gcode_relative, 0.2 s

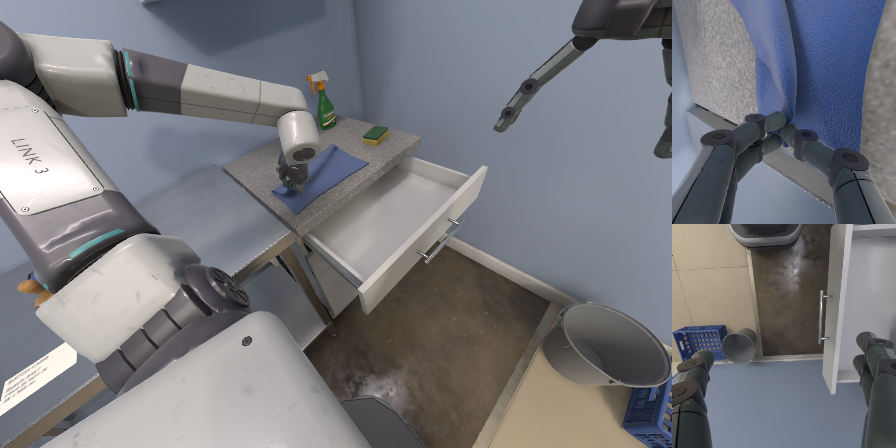R 557 97 1151, 0 0 -100, 0 100 0, 126, tips 0 -75 146, 12 74 147, -12 74 147. L 398 617 944, 3 64 -77, -3 -77 -64, 0, tips 0 6 145, 12 -7 147, -12 -9 147. Camera 185 74 1319, 36 59 -72, 73 -66 -18

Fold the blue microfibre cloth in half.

T2 G91 G1 X-5.1 Y-2.8 Z-10.7
